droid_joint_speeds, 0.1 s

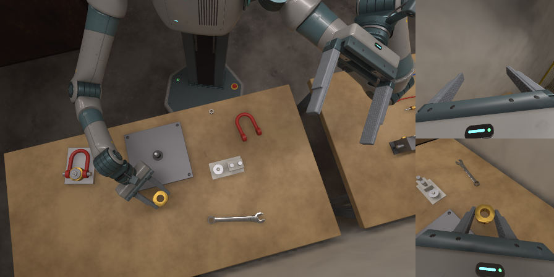R joints 44 24 -39 93 -122 72 -18, 723 -58 974, 36 57 -74, 85 -53 0, 55. L joints 66 56 1 140 64 -92 -116, 533 343 1518, 97 -23 -7, -19 -90 40, 128. Torso joints 814. Camera 694 118 1976, -22 -3 -98, -13 99 0

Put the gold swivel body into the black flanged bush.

[-0.02, 0.15, -0.03, 0.09, 0.49, 0.16, -0.57, 0.65, 0.00, 0.00, 0.00, 0.00, 0.00, 0.00, 0.00, 0.00, 0.000]
